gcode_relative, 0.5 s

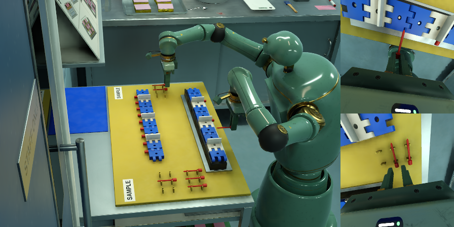R 651 -208 63, -1 1 -100, 11 -99 -1, 22. L 410 189 101, 1 1 -100, 11 -99 -1, 10. Base. Camera 754 1572 1083, -6 -83 -56, -100 5 4

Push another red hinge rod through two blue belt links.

T1 G91 G1 X0.7 Y0.0 Z0.0 A0.2 B-0.1 C-0.1 S22.5
T2 G91 G1 X-6.5 Y-6.6 Z-34.3 A-0.4 B-0.5 C-0.5 S0.5
